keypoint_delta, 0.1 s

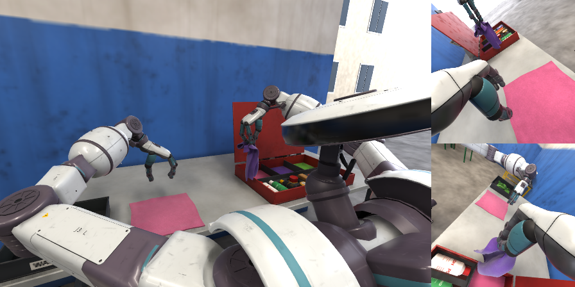R 180 269 990, 0 100 1, -93 0 -36, 0, tips 22 43 152, 30 54 152, 4 60 154. L -234 399 841, 0 100 0, -90 0 -44, 65, tips 21 -15 154, 30 -101 155, 6 -100 155. Base. Camera 1361, 1 28 96, 100 -2 0

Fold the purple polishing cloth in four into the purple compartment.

R496517498504501500497501494t502522491i498489495m502492495 L499499501504500503498500495t500501500i500499500m500500500 B500500500
